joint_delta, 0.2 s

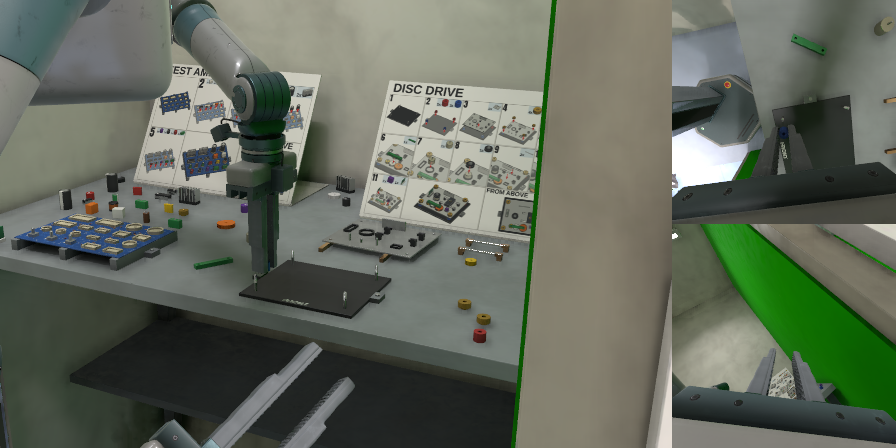R joints -39 37 -36 99 23 74 -148, 221 -215 169, 81 36 46, 59 -43 -69, 30. L joints 49 69 -99 132 44 -67 27, 312 344 59, 0 0 -100, 73 68 0, 17. Torso joints 930. Base. Camera 23 -802 512, 32 89 -31, 94 -33 1

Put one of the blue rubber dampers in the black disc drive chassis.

L495509498502494507497484 B500500500
